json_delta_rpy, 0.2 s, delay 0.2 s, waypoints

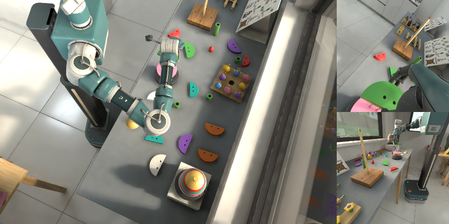R 387 103 990, -10 4 -99, 34 94 0, 50, tips 15 14 124, 24 79 125, 6 79 125, -10 42 56, -22 42 51. Base. Camera 384 -652 2061, 1 38 -93, 100 6 4

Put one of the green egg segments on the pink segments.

{"arm": {"position": {"x": 0.5, "y": 0.2, "z": -2.2}, "rotation": {"roll": 0.5, "pitch": 0.2, "yaw": -0.5}, "grip": 0.37, "thumb": {"thumb_x": 0.8, "thumb_y": 11.2, "thumb_z": -1.0}, "index": {"index_x": -1.2, "index_y": -5.6, "index_z": -0.7}, "middle": {"middle_x": -0.1, "middle_y": -5.6, "middle_z": -1.4}, "ring": {"ring_x": -0.2, "ring_y": 0.2, "ring_z": -0.2}, "little": {"little_x": 0.6, "little_y": -0.8, "little_z": 0.9}}, "base": {"forward": 0.0, "left": -0.2, "turn_left": 0.0}}
